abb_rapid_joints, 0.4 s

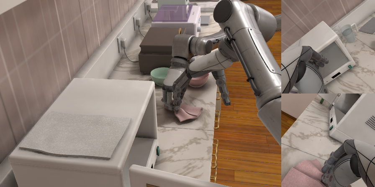R joints 52 41 -51 106 73 -62 -9, 632 -52 48, 1 3 -100, 29 96 3, 1, tips 17 43 133, 25 59 135, 6 61 135, -11 57 131. L joints 56 71 -22 124 -109 98 -125, 515 254 273, 0 0 -100, -100 0 0, 104, tips 9 10 133, 25 -112 135, 6 -113 135, -11 -113 131. Torso joints 749. Camera 468 1031 740, 23 -84 -50, -97 -22 -7
T_ROB_R: MoveAbsJ [52.3,41.3,-51.4,105.5,72.8,-61.7,-9.1], vmax, fine, tool0;
T_ROB_R: g_MoveTo 1.3;
T_ROB_R: Set_thumb [17.3,42.6,133.2];
T_ROB_R: Set_index [24.6,59.4,135.1];
T_ROB_R: Set_middle [5.9,60.8,134.8];
T_ROB_R: Set_ring [-11.2,56.5,131.4];
T_ROB_L: MoveAbsJ [55.8,71.5,-22.1,124.4,-109.2,98.3,-124.9], vmax, fine, tool0;
T_ROB_L: g_MoveTo 103.7;
T_ROB_L: Set_thumb [8.8,9.9,133.1];
T_ROB_L: Set_index [24.9,-112.5,134.8];
T_ROB_L: Set_middle [6.5,-112.6,135.3];
T_ROB_L: Set_ring [-11.4,-113.2,131.3];
Set_torso [748.5];

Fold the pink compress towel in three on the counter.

T_ROB_R: MoveAbsJ [49.8,46.8,-49.9,107.1,80.1,-60.3,-18.4], vmax, fine, tool0;
T_ROB_R: g_MoveTo 0.0;
T_ROB_R: Set_thumb [16.8,42.8,133.4];
T_ROB_R: Set_index [24.7,58.0,135.1];
T_ROB_R: Set_middle [5.9,58.1,134.0];
T_ROB_R: Set_ring [-11.2,55.4,131.4];
T_ROB_L: MoveAbsJ [55.6,71.4,-22.1,124.4,-109.3,98.2,-124.9], vmax, fine, tool0;
Set_torso [749.4];
